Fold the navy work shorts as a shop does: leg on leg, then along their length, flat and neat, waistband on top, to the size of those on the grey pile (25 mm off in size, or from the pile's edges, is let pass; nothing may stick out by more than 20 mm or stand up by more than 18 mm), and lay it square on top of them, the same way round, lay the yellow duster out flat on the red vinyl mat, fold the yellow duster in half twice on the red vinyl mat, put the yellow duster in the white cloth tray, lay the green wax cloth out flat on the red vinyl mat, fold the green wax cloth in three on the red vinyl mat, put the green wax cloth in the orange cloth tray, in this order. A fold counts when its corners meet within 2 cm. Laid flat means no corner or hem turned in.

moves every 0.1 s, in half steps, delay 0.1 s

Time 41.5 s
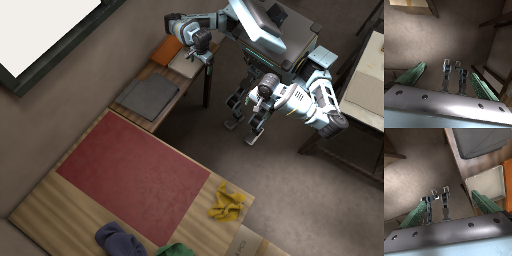C565 R511788477500600500427500569110e473767535 L577781405500600500427500568110e643747369

hold
B502501499
B507503497
B514507493
B521511490
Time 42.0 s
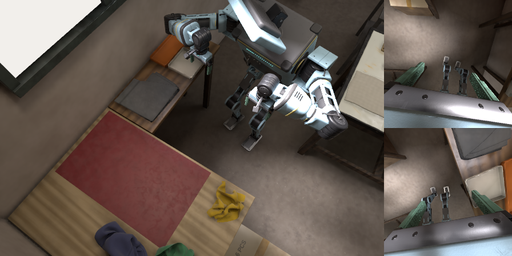C565 R510787476500600500428500569110e473767534 L576781404500600500428500569110e642747368

B528514487
B534516484
B540519481
B545521479
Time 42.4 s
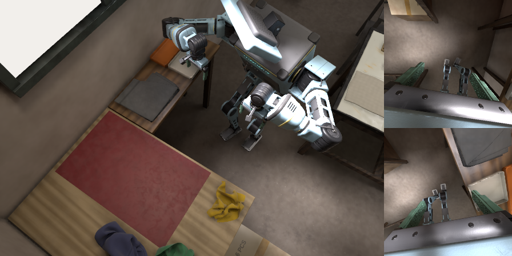C565 R504787466500600500431500572110e470767527 L567781391500600500431500572110e632747355

B550523477
B554525475
B557527473
B560528471
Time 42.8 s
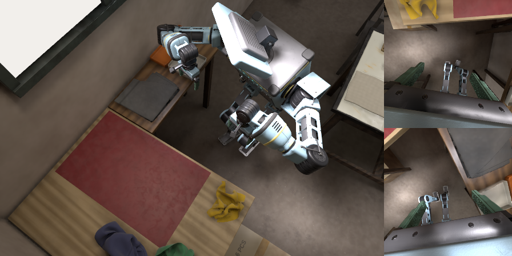C565 R493788451500600500436500577110e464767515 L551781371500600500436500577110e614747331

B562529471
B563530470
B563529470
B563529470
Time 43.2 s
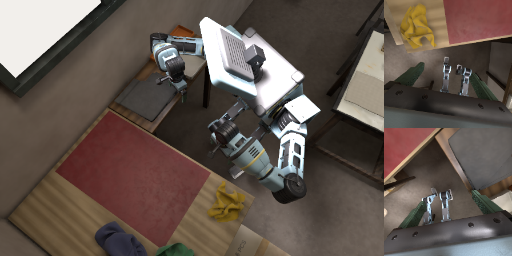C565 R478788433500600500444500583110e456767500 L529781349500600500443500582110e588747303

B563529471
B561528472
B558527473
B554526474
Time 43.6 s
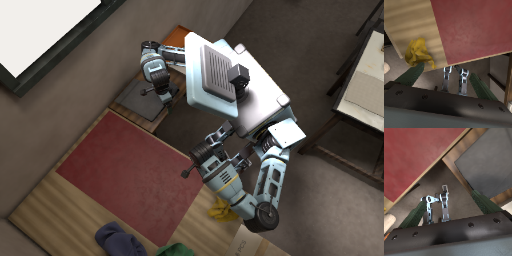C565 R462788417500600500451500587110e445767485 L505781328500600500451500587110e560747278

B550524476
B545521479
B540519481
B535517483
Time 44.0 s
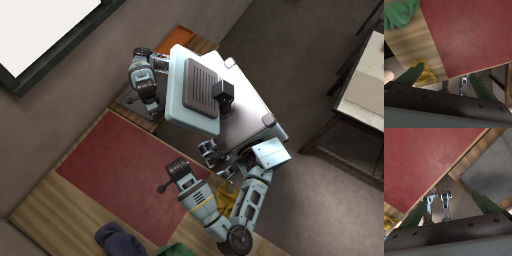C565 R449788405500600500457500590110e436767474 L485781314500600500457500590110e535747259

B529514486
B522511490
B515507493
B508504496
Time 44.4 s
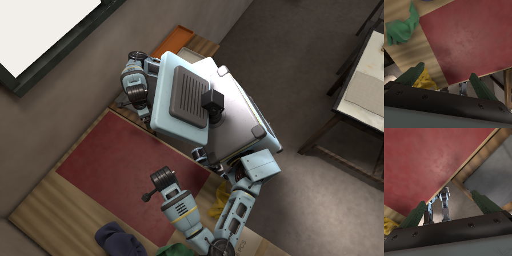C565 R441788399500600500461500592110e431767468 L473781307500600500461500592110e520747249

hold
hold
hold
hold
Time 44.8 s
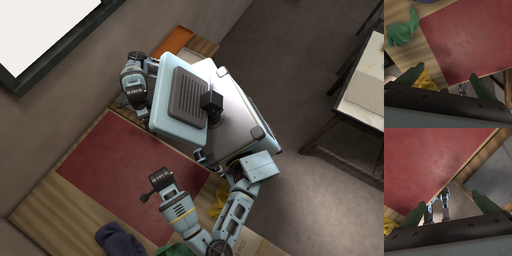C565 R440788399500600500461500592110e430767467 L473781307500600500461500592110e517747247

hold
hold
hold
L486504488498500503500
L470510472496500507494
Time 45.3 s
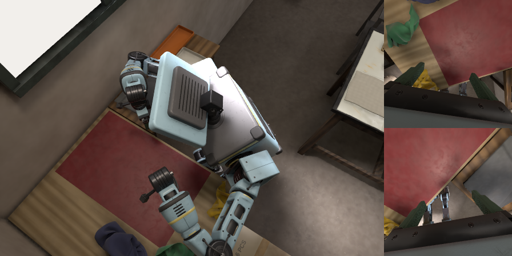C565 R440788399500600500461500592110e430767467 L472781307500600500461500592110e517747247

L454514456496498511500
L442518447494498515492
L436520442492498518500
L436520442492500518496e511512492
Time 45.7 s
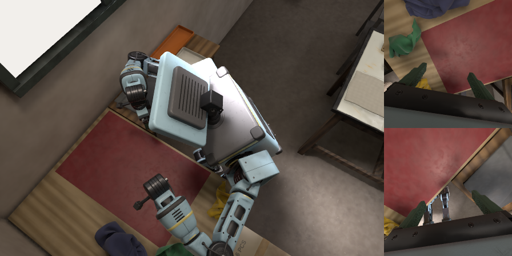C565 R440788399500600500461500592110e430767467 L463784298492600497460500592100e519750246

L437518440492500518500
L436518439492498518496
L436518442492498518500
L436520442492498518496
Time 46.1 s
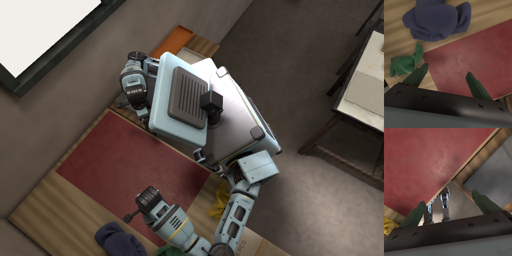C565 R440788399500600500461500592110e430767467 L449788285479597491460500591092e520753245

L436518442493498517500
L435518441491500516496
L434518442490500517500
L435518441492498518496e495510502
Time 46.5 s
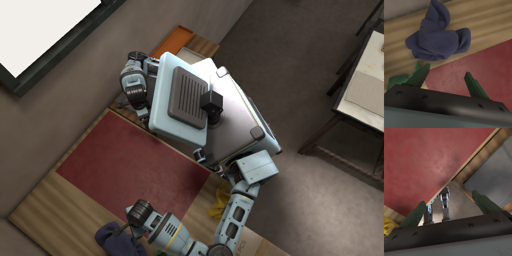C565 R440788399500600500461500592110e430767467 L435792271468594485459500591084e520757245

L436516439492498518500
L438514443492500518500
L447512455494500515500
L463510468496500511500
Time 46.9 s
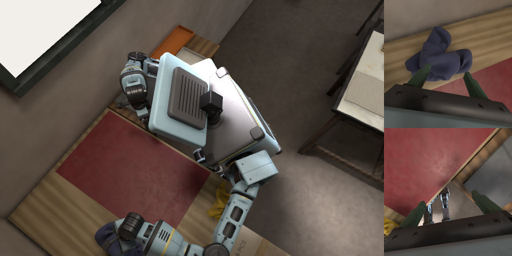C565 R440788399500600500461500592110e429767467 L421796258457588479458500591080e518759245

L481504485
L494500494498500503503
hold
L500500500500498500494
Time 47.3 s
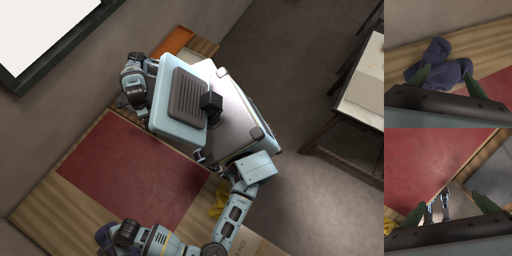C565 R440788399500600500461500592110e429767467 L416797254452585477458500591083e516761246

hold
L500500500500500500500
hold
hold
L491508491502500497500
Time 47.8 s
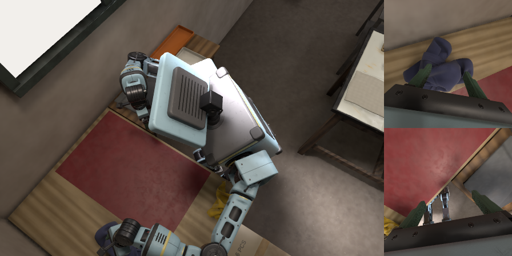C565 R440788399500600500461500592110e429767467 L416797254452585477457500590077e516761246

L483518477504500493496
L471534466507498488500
L463544456509496484493
L462554458509498480500
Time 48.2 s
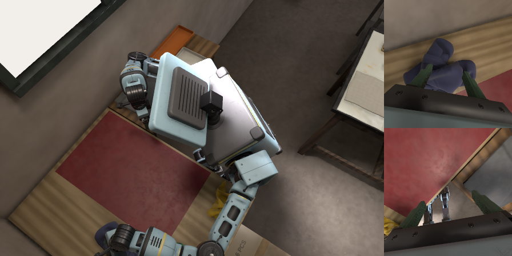C565 R440788399500600500461500592110e429767467 L413801249457588479457500590073e512762248

L465558464509498480497
L472564473507498483500
L478570478505498487500
L480574482504498493500
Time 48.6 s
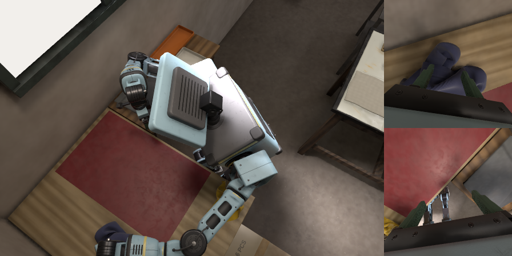C565 R440788399500600500461500592110e429767467 L405814241470594486455500589066e498766259

L484574488
L488562493
L492544498
L496522500
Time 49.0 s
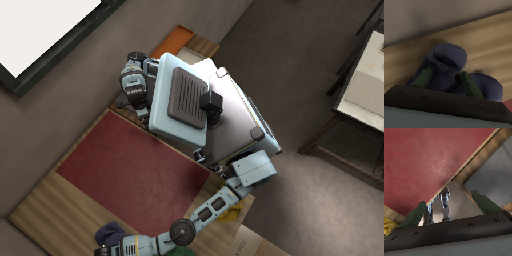C565 R440788399500600500461500592110e429767467 L402829238474596487454499589066e490772269

hold
L500502500
hold
hold
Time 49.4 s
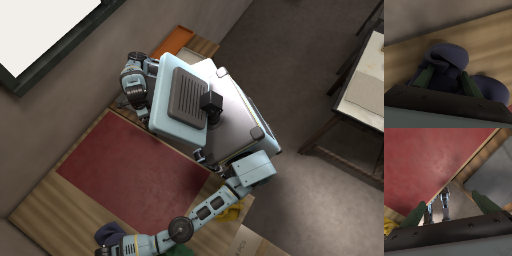C565 R440788399500600500461500592110e429767467 L402832238473596487454500589066e489773270

L500500500500500500490
L500500500500500500490
L500500500500500500490
L500500500500500500493
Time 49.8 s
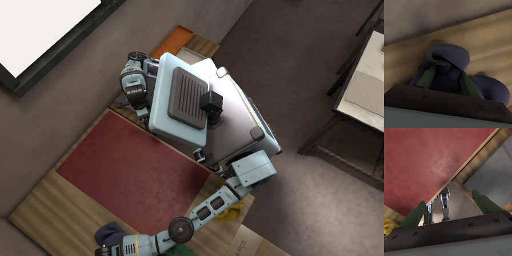C565 R440788399500600500461500592110e429767467 L402832238474596487454500589056e489773270

hold
hold
L500502500500500500490
L500502500500500500490
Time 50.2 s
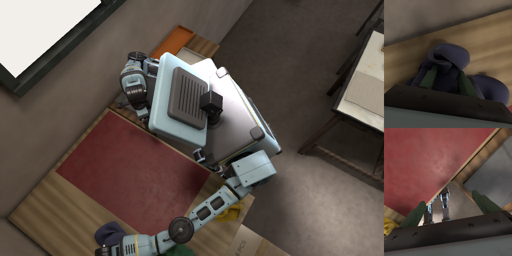C565 R440788399500600500461500592110e429767467 L402832238474596487454500589049e489773270

L499502502500500500493
hold
hold
L500500500502500501490
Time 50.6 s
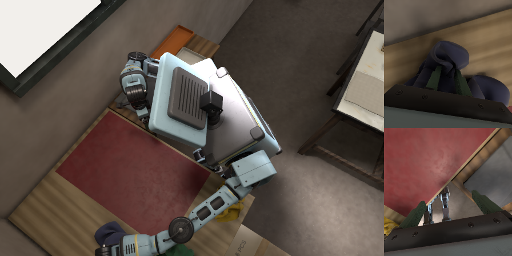C565 R440788399500600500461500592110e429767467 L402832238474596486454500589032e489773270

L500500500502500501490
L500502500500500500493
L500502500
hold
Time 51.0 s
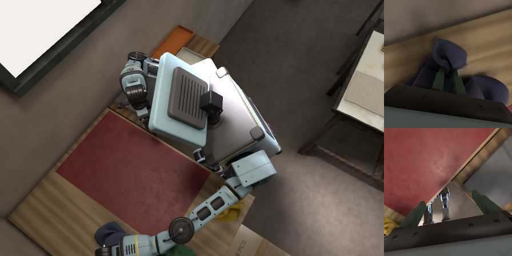C565 R440788399500600500461500592110e429767467 L402832238473595487454500589016e489773270

hold
L500500500501500498492
L500500500501500498492
L498502499500500500495
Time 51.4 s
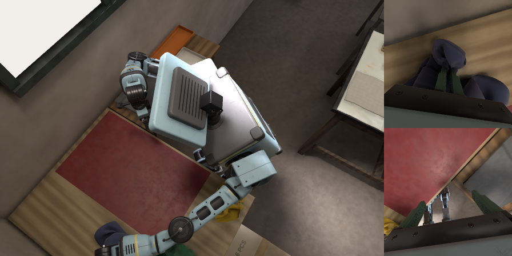C565 R440788399500600500461500592110e429767467 L402832238474596487454500589009e489773270

L498502499500500500495
L499502502
hold
hold
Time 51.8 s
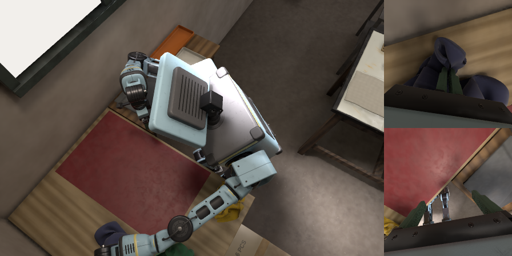C565 R440788399500600500461500592110e429767467 L402832238474596487455500589006e488773271

hold
Re503490506
Re506472515
Re509458521
Re510458519
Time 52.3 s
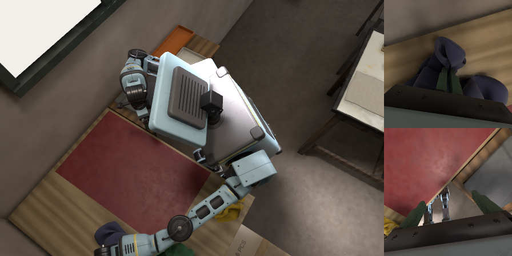C565 R440788399500600500461500592110e430764469 L402832238474596487455500589006e488773271

Re513450518
Re511454518
Re513458514
Re514458512
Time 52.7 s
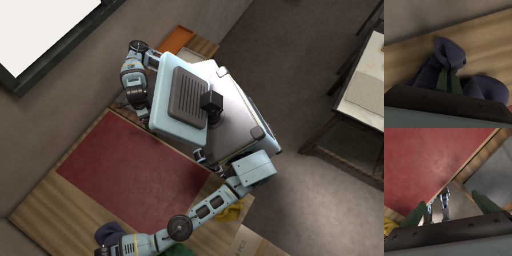C565 R440788399500600500461500592110e432755472 L402832238474596487454500589006e488773272

Re515456511
Re515460511
Re516458509
Re515460506
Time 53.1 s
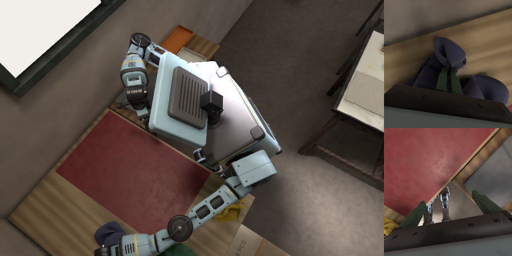C565 R440788399500600500461500592110e435745475 L402832238474596487454500589006e488773272

R498500499e513466505 L499496502499500502500
R494500494498496503500 L499480502498500503500
R489500491496490507500 L500458504498500508500
R484502488494486510500 L500430509496500511500
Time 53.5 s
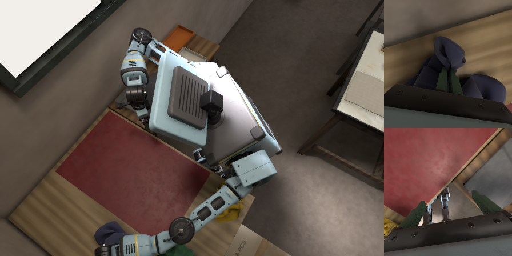C565 R439788398498600499459500591110e438739476 L401829239472595486455500589006e490772269

R481502485493484512500 L502414513493500512500
R479502484493484512500 L500408516492500514500
R479504484493482512500 L500408516494500515500
R480504487493482512500 L501410519495500513500
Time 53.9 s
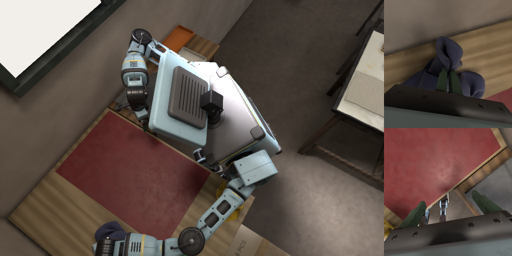C565 R435788395490599493449501586110e437740475 L402811242463591481455500589006e498765259

R480504487492484514500 L502408522494500515500
R481504485490484513500 L501410526494502515500
R481504485490484510500 L501414526495504513500
R481504485489486512500 L502414529495506513500
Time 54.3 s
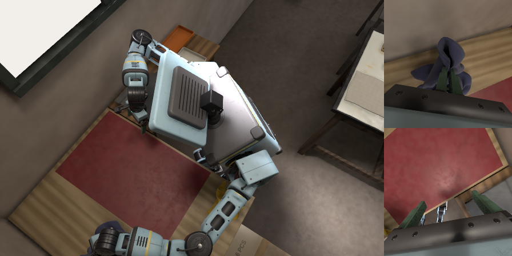C565 R431789392482597485438501578110e437742476 L402791247453585477456499590006e503757255

R481504485489488512500 L505416532494506515500
R483504486487488511500 L506416538494506515500
R484504487487486511500 L507418541495506513500
R484504487490486510500 L506418542495508513500
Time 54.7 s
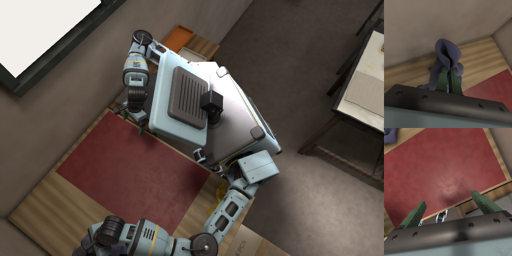C565 R427790388476594474430502571110e438745479 L403772254443579476460499592006e507751253

R484506487490486510500 L505418544495508513500
R484506487487486511500 L507420545495506513500
R484506487487486511500 L506420547494506515500
R484506488489488512500 L506418547494508515500
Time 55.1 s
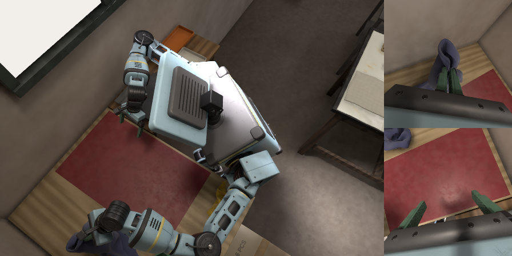C565 R423791385472589463422502563110e439748482 L404755264434571476464499593006e508744254

R484506487490488510500 L505420544495508513500
R485506485488486509500 L504418541495506513500
R485504485487486511500 L504416541494506515500
R485504485485486510500 L504414541495506518500
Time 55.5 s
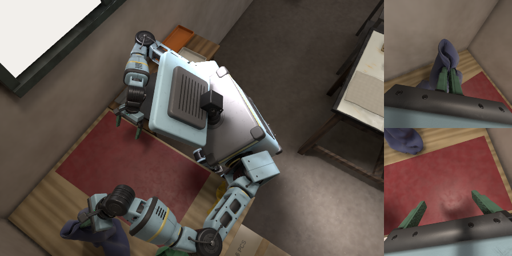C565 R420793382470583453416500555110e440752484 L405737273426563477469500595006e508738256

R486504483484484507500 L502416538496506516500
R486506483485484506500 L502414538496506516500
R486506483485484506500 L502412538496504516500
R487506482484484507500 L502412538495504518500
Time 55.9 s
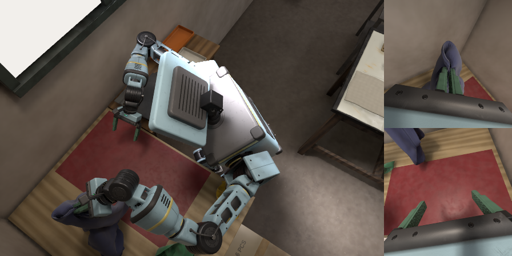C565 R417794378472575441410501544110e442755487 L406718282418553478473499596006e508730260

R487504482483484506500 L502412538495504518500
R487504482483484506500 L503414536497504517500
R487504482484484507500 L501414535497506517500
R487506482484484507500e500504500 L501414535495506518500
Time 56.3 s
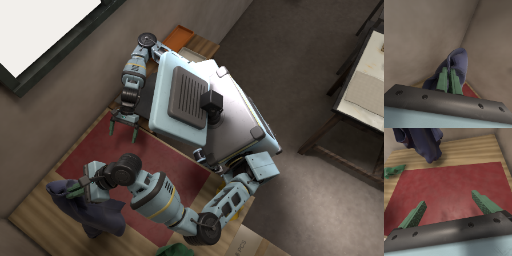C565 R414795374476566429405501533110e443759489 L406699290412542479476499597006e506723266

R491506479485484506500e497490496 L502420533496504516500e503464531
R501502478489488503500e495462488 L502442524498502512500e506478517
R504502484494492503500e497434485 L504462514498502508500e503492506
R494502499496498503500e503424486 L501476507497502505500
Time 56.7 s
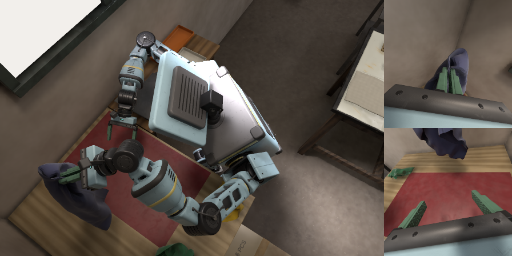C565 R413796370482558421403501522110e442756488 L406684296408532480479500598006e506716272

R490500506e507450492 L500484504
R494500506 Le502496505
hold
L502496501501500503500
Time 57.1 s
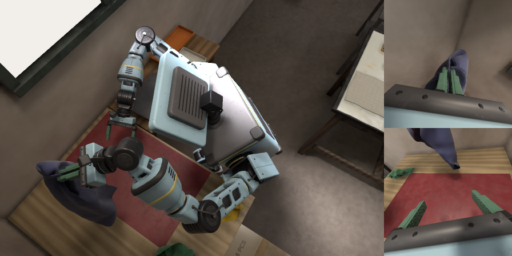C565 R411796370482557420403500522110e443746486 L406682297407531480479500598006e506715274

hold
hold
hold
hold
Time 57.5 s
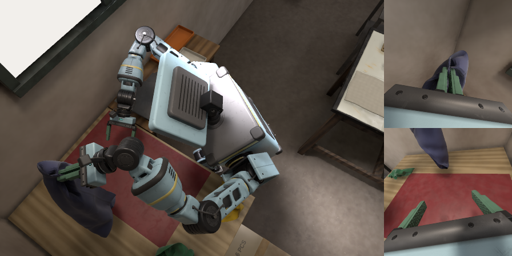C565 R411796370482557420403500522110e443745486 L406682297407531480479500598006e506715274

hold
hold
hold
hold
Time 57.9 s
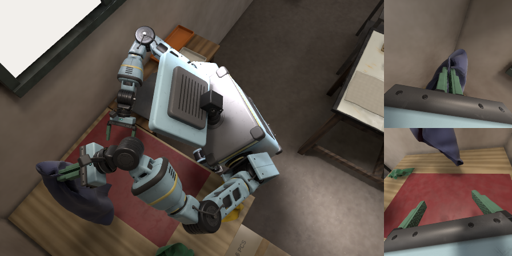C565 R412796370482557420403500522110e443745486 L406682297407531480479500598006e506715274

hold
hold
hold
hold
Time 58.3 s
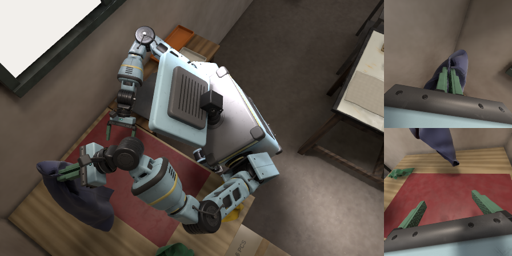C565 R412796370482557420403500522110e443745486 L406682297407531480479500598006e506715274

hold
hold
hold
hold
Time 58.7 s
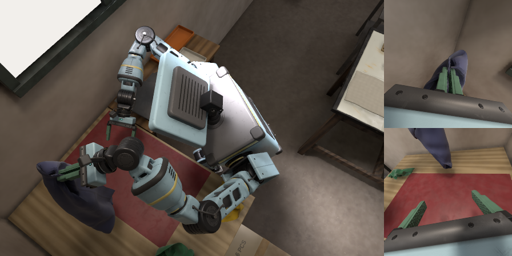C565 R412796370482557420403500522110e443745486 L406682297407531480479500598006e506715274

hold
hold
hold
hold
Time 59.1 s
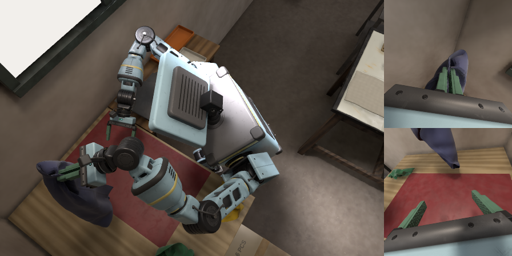C565 R412796370482557420403500522110e443745486 L406682297407531480479500598006e506715274

hold
hold
hold
hold
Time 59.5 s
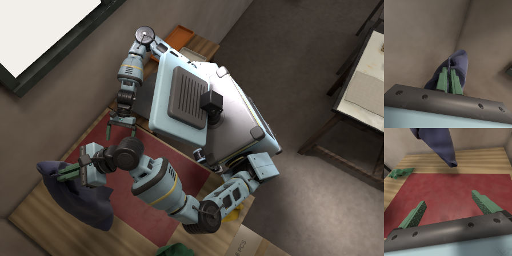C565 R412796370482557420403500522110e443745486 L406682297407531480479500598006e506715274

hold
hold
hold
hold
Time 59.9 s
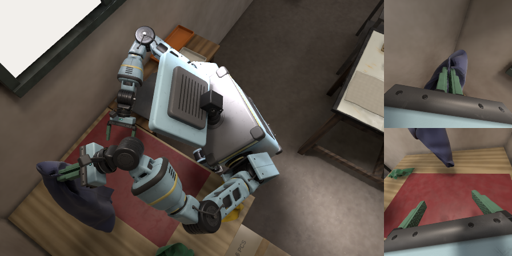C565 R412796370482557420403500522110e443745486 L406682297407531480479500598006e506715274

hold
hold
hold
hold
